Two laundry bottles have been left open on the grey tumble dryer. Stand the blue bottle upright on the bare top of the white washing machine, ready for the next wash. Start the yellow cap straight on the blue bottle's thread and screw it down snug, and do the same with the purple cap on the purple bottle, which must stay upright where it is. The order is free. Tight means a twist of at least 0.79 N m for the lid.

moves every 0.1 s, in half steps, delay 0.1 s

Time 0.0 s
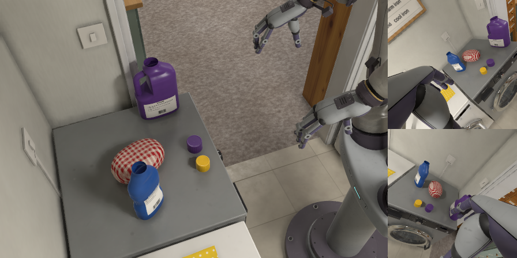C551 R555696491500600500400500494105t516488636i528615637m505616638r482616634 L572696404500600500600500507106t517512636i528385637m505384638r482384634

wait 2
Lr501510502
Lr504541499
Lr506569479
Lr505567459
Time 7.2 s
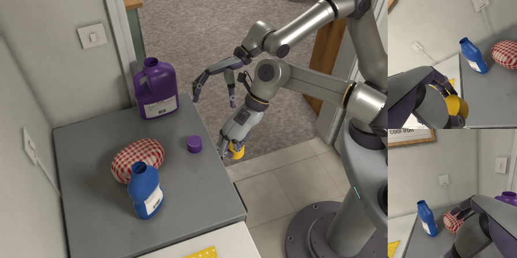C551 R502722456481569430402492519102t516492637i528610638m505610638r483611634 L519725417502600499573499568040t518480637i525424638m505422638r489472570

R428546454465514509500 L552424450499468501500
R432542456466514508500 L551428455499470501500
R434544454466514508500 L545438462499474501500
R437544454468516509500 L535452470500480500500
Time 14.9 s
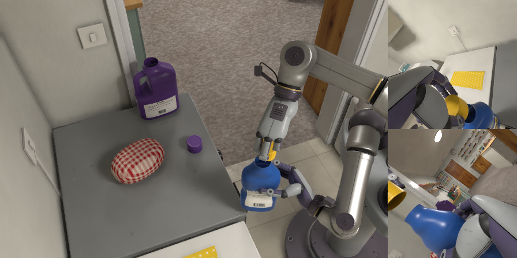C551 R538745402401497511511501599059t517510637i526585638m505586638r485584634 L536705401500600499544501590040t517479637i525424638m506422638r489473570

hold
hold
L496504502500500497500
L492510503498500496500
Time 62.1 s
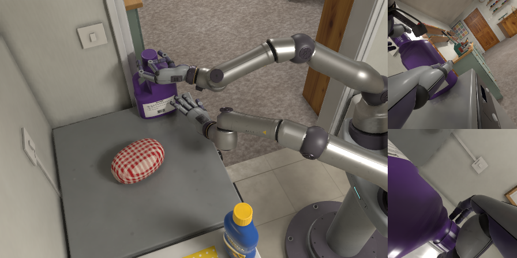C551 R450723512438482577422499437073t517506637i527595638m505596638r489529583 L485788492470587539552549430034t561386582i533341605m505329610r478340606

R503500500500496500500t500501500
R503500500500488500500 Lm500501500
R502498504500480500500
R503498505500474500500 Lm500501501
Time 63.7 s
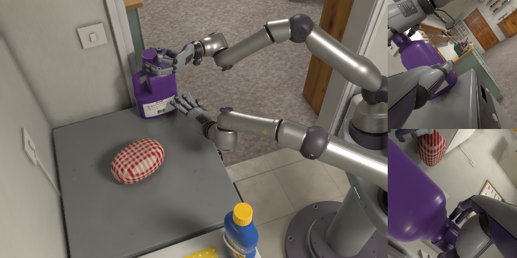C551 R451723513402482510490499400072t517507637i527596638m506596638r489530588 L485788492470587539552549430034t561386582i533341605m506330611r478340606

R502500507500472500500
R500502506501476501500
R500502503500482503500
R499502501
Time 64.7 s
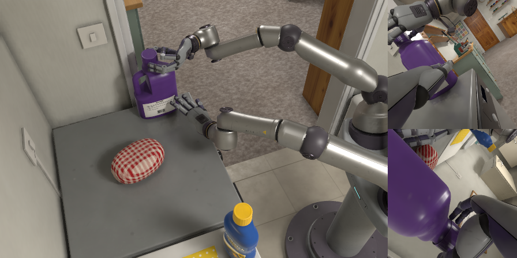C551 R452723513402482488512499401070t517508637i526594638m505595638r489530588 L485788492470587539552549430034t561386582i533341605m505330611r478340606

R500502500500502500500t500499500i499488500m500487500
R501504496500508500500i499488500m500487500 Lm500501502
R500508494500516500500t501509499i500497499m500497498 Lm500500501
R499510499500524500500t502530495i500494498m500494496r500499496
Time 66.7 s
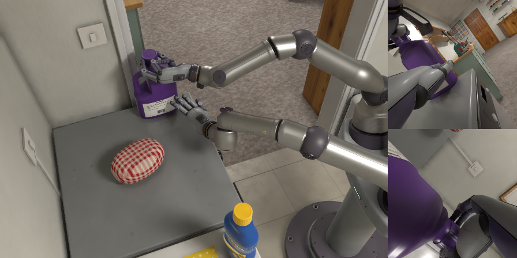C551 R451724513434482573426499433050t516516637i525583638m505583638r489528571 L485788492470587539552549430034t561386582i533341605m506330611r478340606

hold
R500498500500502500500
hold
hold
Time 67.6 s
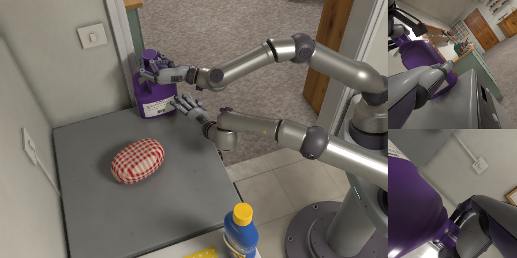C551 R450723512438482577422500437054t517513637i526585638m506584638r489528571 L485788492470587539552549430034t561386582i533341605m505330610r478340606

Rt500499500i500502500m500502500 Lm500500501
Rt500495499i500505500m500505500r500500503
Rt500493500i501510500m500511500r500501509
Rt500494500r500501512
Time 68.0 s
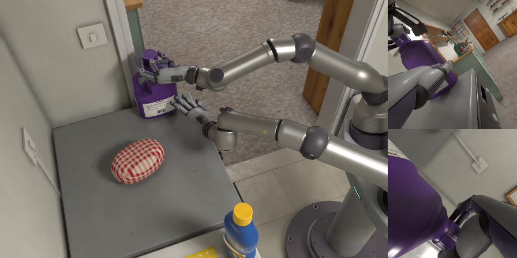C551 R451723513438482577422500437062t517510637i526589638m506588638r489528573 L485788492470587539552549430034t561386582i533341605m505330611r478340606

Rt500498500m500505500r500502511 Lm500500499
R501502499500498500500i500501500r500502508 Lm500499499
R503500500500492500500r500501505 Lm500500499
R503498503500484500500
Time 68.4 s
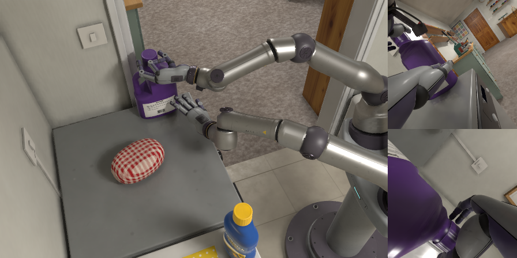C551 R451723512437482576423499436072t517507637i527596638m506596638r489530586 L485788492470587539552549430034t561386582i533341605m506330611r478340606

R503498505500478500500
R505498507500472500500
R503498505500468500500 Lm500500501
R503498505500466500500
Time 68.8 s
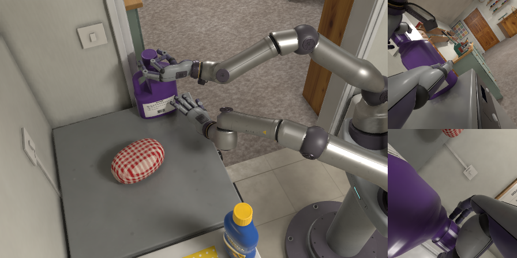C551 R451723513427482566433499426072t517507637i527596638m506596638r489530588 L485788492470587539552549430034t561386582i533341605m506330610r478340606

R504500504500466500500
R503500505500466500500
R502500507500466500500
R502500507500466500500
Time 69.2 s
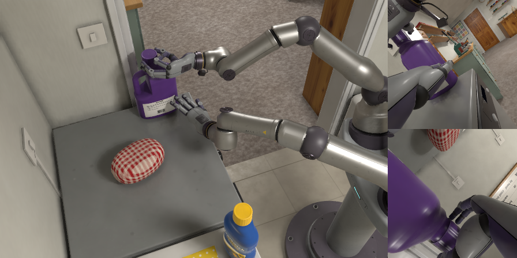C551 R451723513411483543457500410072t517507637i527595638m505596638r489530588 L485788492470587539552549430034t561386582i533341605m505330611r478340606

R503498505500466503500
R502500507500464503500
R500500506500464500500
R500500508500464500500
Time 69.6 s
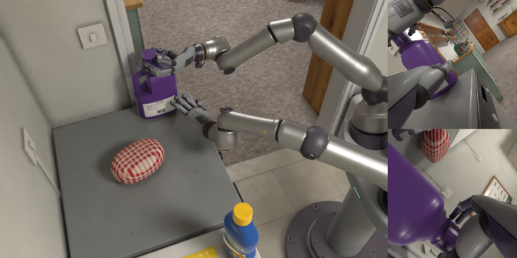C551 R452722513403483519481499402072t517507637i527595638m505596638r489530588 L485788492470587539552549430034t561386582i533341605m505330611r478340606

R499500507500466503500 Lm500500499
R499502507500468503500
R502502504500474500500
R500502506500480500500
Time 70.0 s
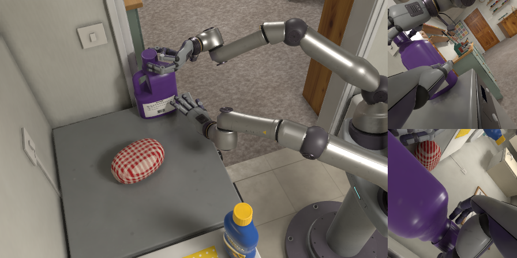C551 R452723513402483496504499400072t517507637i527595638m506596638r489530588 L485788492470587539552549430034t561386582i533341605m506330610r478340606

R500500503501488501500
Lm500500501
R500498500 Lm500501502
Lm500500501
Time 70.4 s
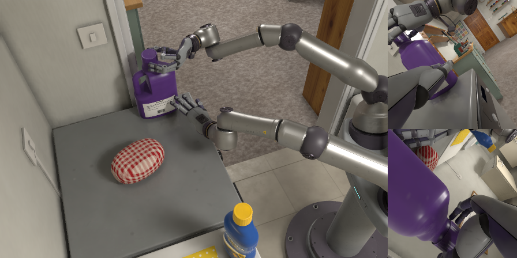C551 R452723513402483488512500401072t517507637i527595638m506596638r489530588 L485788492470587539552549430034t561386582i533341605m505330610r478340606

R500500500499500501500t500504500i500498500m500497500
Rt500509500i499492500m500491500
R499502501t500513500i499488500m500488500 Lm500499499
Rt500506500i499488500m500488500 Lm500497497
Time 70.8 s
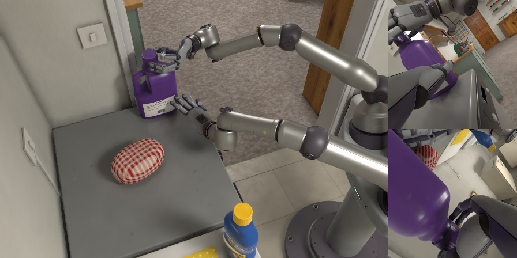C551 R452723513402482489512500401062t517512637i526590638m506590638r489530588 L485788492470587539552549430034t561386582i533341605m505330611r478340606

R500502497499500499500t500498500i499488500m500487500 Lm500499498
R500504494499508499500t501500500i500499500m500499500
R500506497500516500500t502519498i500495499m500495498r500500498 Lm500499498
R499508499500524500500t503538493i499489497m500489495r500499495 Lm500501501
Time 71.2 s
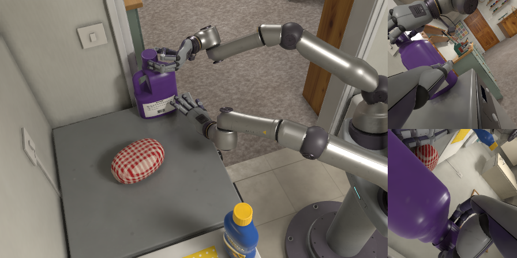C551 R452723513402482491510499400055t516510637i525581638m506581639r489530588 L485788492470587539552549430034t561386582i533341605m506329610r478340606

R498510493500528500500t505546487i498480495m500480492
R500508492500532500500t505543488r500499495
R500508492500534497500t506545487i498476494m500476491r500499495 Lm500501502
R498508490500536497500r500499495
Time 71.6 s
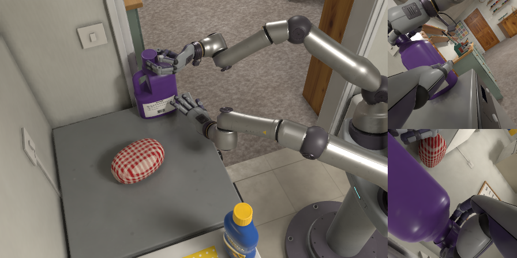C551 R451724513402481510490498401051t515515637i525583638m506583638r489529582 L485788492470587539552549430034t561386582i533341605m506330610r478340606

R498508490501536499500r500499495
R500508492500536497500i498477494m500477491r500499495 Lm500500499
R498508493500534497500r500499495 Lm500499498
R498508493500534497500t506545486r500500495
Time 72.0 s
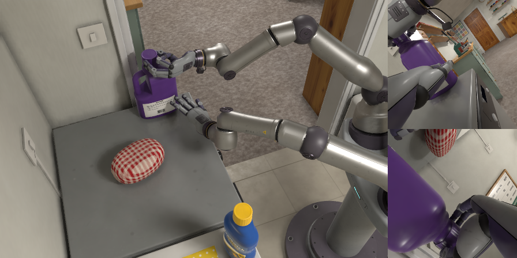C551 R451724513409481537462498407050t515515637i525582638m506582638r489528575 L485788492470587539552549430034t561386582i533341605m506330611r478340606

R497508492500536497500 Lm500499500
R495508493500536497500 Lm500500501
R497508492499536499500
R497508495499534499500 Lm500499499
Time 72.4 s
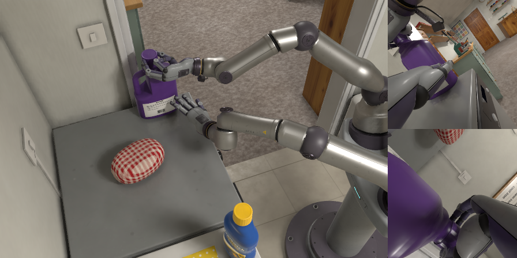C551 R451724513422482559440499420050t515516637i525582638m505582638r489528571 L485788492470587539552549430034t561386582i533341605m505330611r478340606

R497506495500532497500 Lm500500499
R497502495500528497500 Lm500499498
R500496494499520499500
R501496496500512500500 Lm500501500
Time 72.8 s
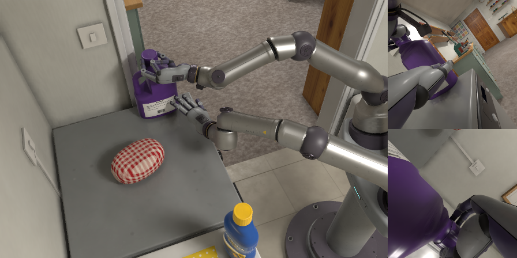C551 R450724513436482575424499435050t516516637i525583638m505582638r489528571 L485788492470587539552549430034t561386582i533341605m506330610r478340606

hold
Lm500499500
R500496500499500501500 Lm500498498
Lm500499500
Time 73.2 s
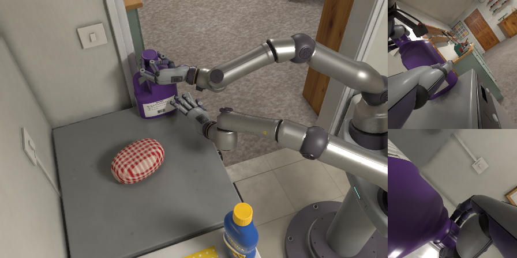C551 R451724512438482577422500437050t516516637i525583638m505582638r489528571 L485788492470587539552549430034t561386582i533341605m505330611r478340606

Rt504535492i499482496m500482494 Lm500499498
Rt501512499i500494499m500494498
Rt500499500i500501500m500501500 Lm500500499
Rt500499500i500501500m500501500
Rt500499500i500501500m500501500 Lm500499498
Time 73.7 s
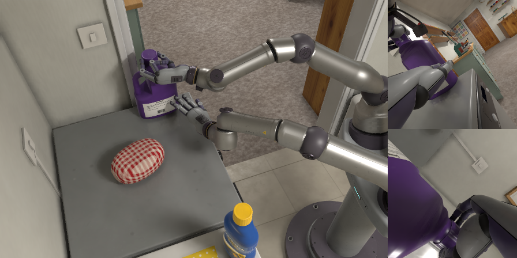C551 R450724513438483577422500437053t516514637i525584638m505584638r489528571 L485788492470587539552549430034t561386582i533341605m506330611r478340606

Rt500499500i500502500m500502500 Lm500501500
Rt500496500i500505500m500505500r500500503 Lm500501502
Rt500492500i501510500m500510500r500501509 Lm500501501
Rt500491500i501511500m500511500r500501510 Lm500499500
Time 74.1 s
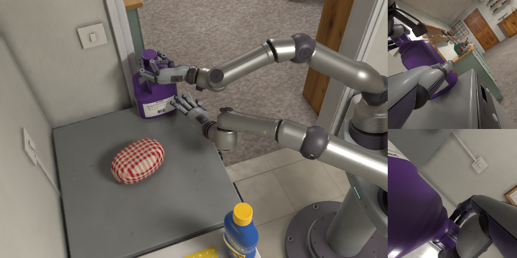C551 R451723512438482577422499437059t516512637i526587638m505587638r489528571 L485788492470587539552549430034t561386582i533341605m505330611r478340606

Rt500495500r500502510
Rt500499500r500502508
Rr500501506 Lm500499498
R500500500500498500500r500501504 Lm500500499
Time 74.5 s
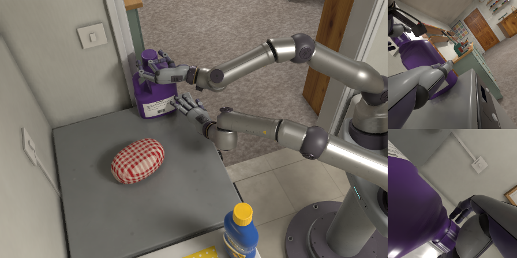C551 R451723512438482577422499437077t516504637i527597638m505597638r489529583 L485788492470587539552549430034t561386582i533341605m505330611r478340606

R503500500499492499500
R503500503499484499500 Lm500499498
R503496505497476497500 Lm500501500
R503492505496472496500 Lm500501502
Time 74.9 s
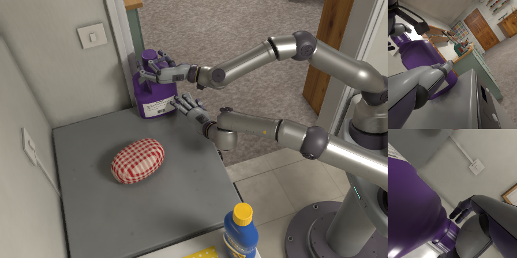C551 R451723512434483573426499433076t516505637i527598638m506598638r489531588 L485788492470587539552549430034t561386582i533341605m506330610r478340606

R504488504494468492500 Lm500500501
R503492503492468491500
R502492507494468492500
R498496509495468493500 Lm500499498
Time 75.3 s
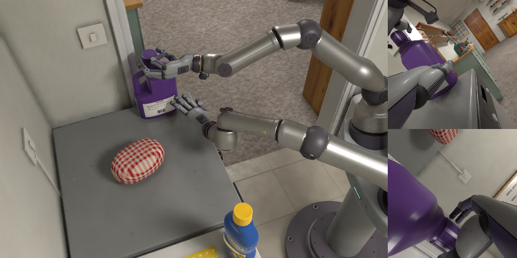C551 R451721512418490557443499418076t516505637i527598638m506598638r489531588 L485788492470587539552549430034t561386582i533341605m505330611r478340606

R492496512498468496500 Lm500500499
R485498511500470497500
R481500510500470500500
R475500510499470501500 Lm500500501
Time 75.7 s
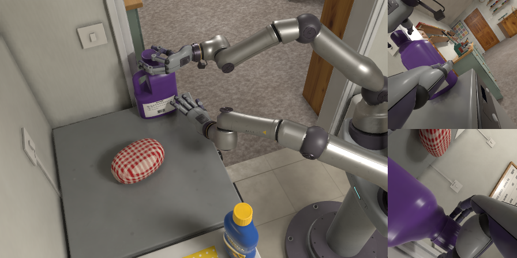C551 R449721513407494537463499407076t516505637i527598638m506598638r489531588 L485788492470587539552549430034t561386582i533341605m506330610r478340606

R468502506499472501500
R463502505500476503500
R466502505500482503500
R475502504500488500500 Lm500500499
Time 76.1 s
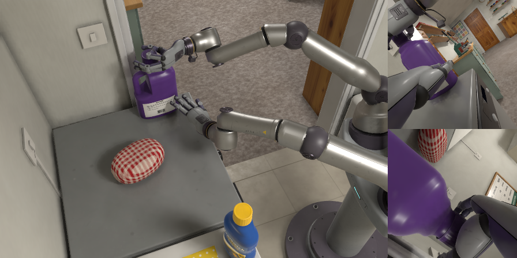C551 R442721514402494518482499402076t516505637i527598638m506598638r489531588 L485788492470587539552549430034t561386582i533341605m505330611r478340606

R485502502 Lm500499498
hold
Lm500500501
Lm500501501
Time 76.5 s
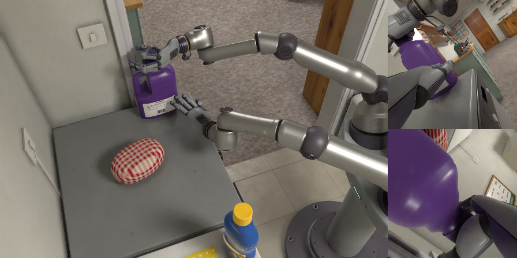C551 R439722514401495513487499401076t516505637i527598638m506598638r489531588 L485788492470587539552549430034t561386582i533341605m505329610r478340606

R500500500t500502500i500498500m500497500
Rt500507500i499493500m500491500 Lm500499499
Rt500511500i499489500m500488500 Lm500501500
Rt500511500i499489500m500488500
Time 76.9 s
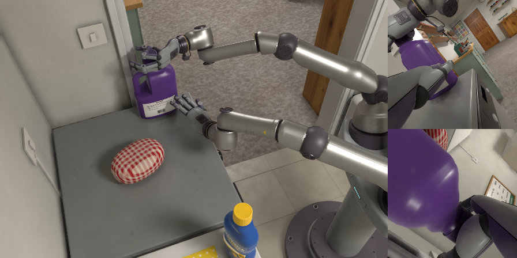C551 R439722514401495513487499401071t516507637i527595638m506594638r489531588 L485788492470587539552549430034t561386582i533341605m505330611r478340606

Rt500510500i499489500m500487500 Lm500500499
Rt500509500i499488500m500487500 Lm500500501
Rt500509500i499487500m500487500 Lm500499500
Rt500497500i499487500m500486500
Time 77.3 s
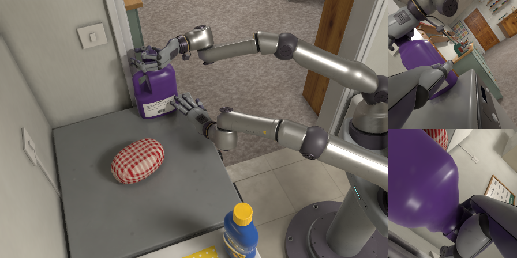C551 R439721514401494513487499401045t516519637i525582638m505579638r489531588 L485788492470587539552549430034t561386582i533341605m506330610r478340606

Ri499487499m500493499 Lm500499499
Ri499493499m500494499
Rt500504499i500499499m500498499 Lm500501500
Rt501521497i500495498m500492497r500499498 Lm500501500
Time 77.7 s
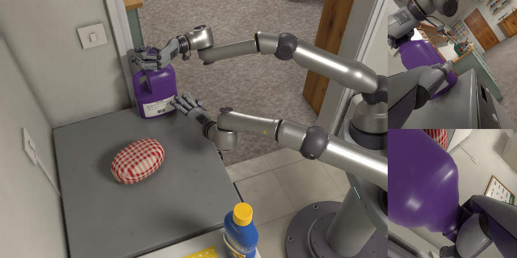C551 R439721514401494513488499401031t516518637i524565638m506565638r489531588 L485788492470587539552549430034t561386582i533341605m505330611r478340606

Rt503536491i499486495m500485493r500498495 Lm500499499
Rt504541485i498481492m500482490 Lm500501501
Rt503531487i499482492r500499495 Lm500500501
Rt503527490i499482493m500495497r500499495 Lm500500499
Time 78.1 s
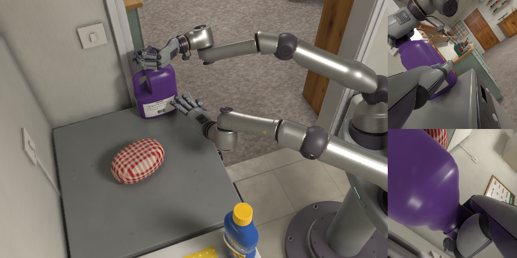C551 R439721515401495513487499401004t517535634i523561635m506550631r489529584 L485788492470587539552549430034t561386582i533341605m505330611r478340606

Rt503525491i499487495r500499495 Lm500499499
R501500499501500501500m500498499r500499495
R500502500t504527490r500499495 Lm500497496
R499512501501506501500t504528489r500499495 L500500503m500499498
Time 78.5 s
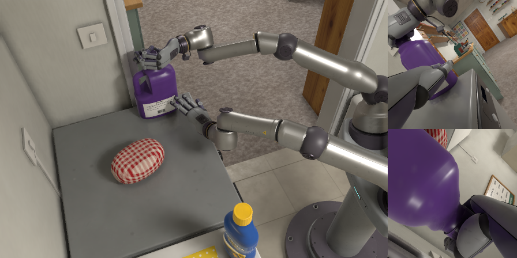C551 R439721514401494512488499401002t516535634i523559634m505548630r489528578 L485788492470587539552549430034t561386582i533341605m506331612r478340606

R499524501500512500500r500500495 L499500504
R500532500501516499500 L499500504
R500536503503520500500 L499502504
R499540501503520500500 L499502504m500498497
